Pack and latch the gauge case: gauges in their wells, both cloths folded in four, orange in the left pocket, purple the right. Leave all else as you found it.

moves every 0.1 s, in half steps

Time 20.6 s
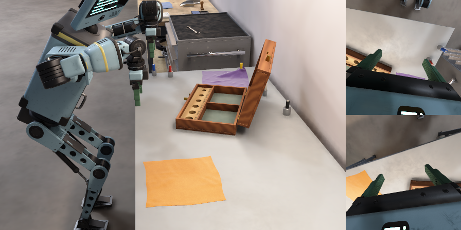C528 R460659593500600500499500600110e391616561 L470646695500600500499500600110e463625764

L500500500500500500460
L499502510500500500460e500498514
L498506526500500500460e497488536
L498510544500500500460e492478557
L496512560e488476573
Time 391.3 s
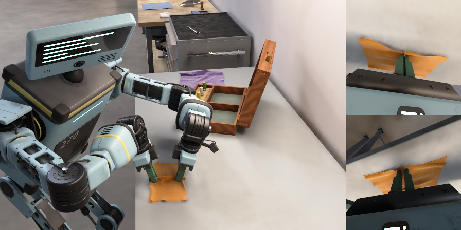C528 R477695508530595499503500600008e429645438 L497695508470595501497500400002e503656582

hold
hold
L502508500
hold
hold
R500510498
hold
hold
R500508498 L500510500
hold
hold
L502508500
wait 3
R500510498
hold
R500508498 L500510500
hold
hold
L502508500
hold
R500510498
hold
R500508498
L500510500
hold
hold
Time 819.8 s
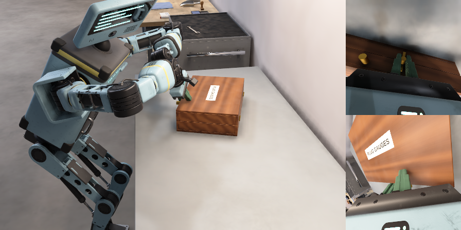C528 R511671613538582543477553419000e458624519 L504684640540590483525507597012e497630725

hold
L496498469492510501500
hold
hold
hold
hold
hold
hold
hold
hold
hold
hold
hold
hold
hold
hold
hold
hold
hold
hold
hold
hold
hold
hold
hold
hold
hold
hold
hold
hold
hold
hold
hold
hold
hold
hold
hold
hold
hold
hold
hold
hold
hold
hold
hold
hold
hold
hold
hold
hold
hold
hold
R500546516
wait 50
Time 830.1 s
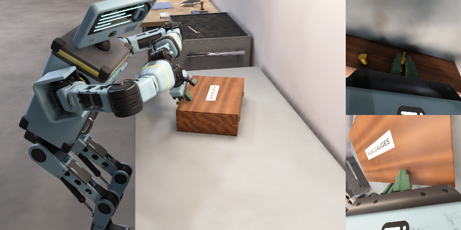C528 R511671613538582543477554419000e458624519 L504684640540590483525507596012e497629724

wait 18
L498498473
L497498477
L499498482
L498498486
L500498488
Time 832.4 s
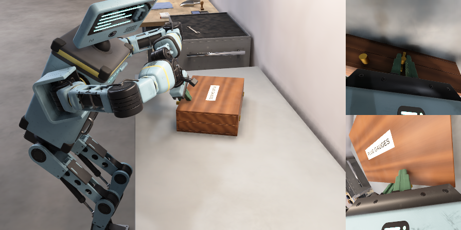C528 R511671613538581544477554419000e458625519 L504684640540590481526509596012e497630726

L501498492
L501498496
L502498498496506499517
hold
L502500500
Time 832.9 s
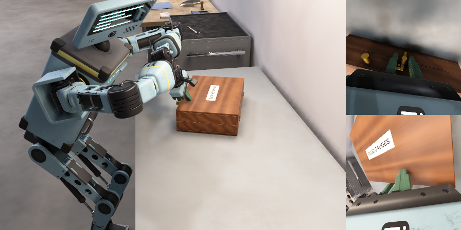C528 R511671613538581544477555419000e458625519 L503683639540589478529510595030e496630727

hold
L504502503500502502520
L501498504
L497494506500500500516
L493490507
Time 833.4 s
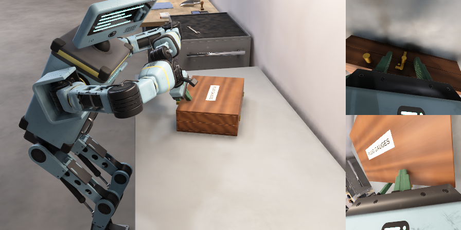C528 R511671613538581544477555419000e458625519 L502682640539589478529510595060e496630728

L491484509
L489482509
L489484507
L495492505
hold
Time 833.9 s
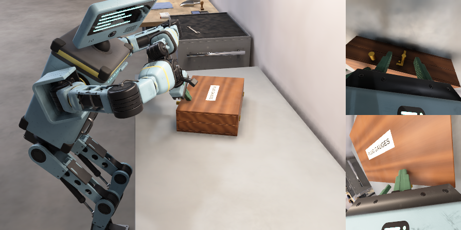C528 R511671613538581544477555419000e458625519 L499678641539589478529510595060e495627729

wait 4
L506502503
hold
hold
hold
R498536512 L505496511500500502540
R499526510 L503490521501500504500
R495510505 L502482527503500505500
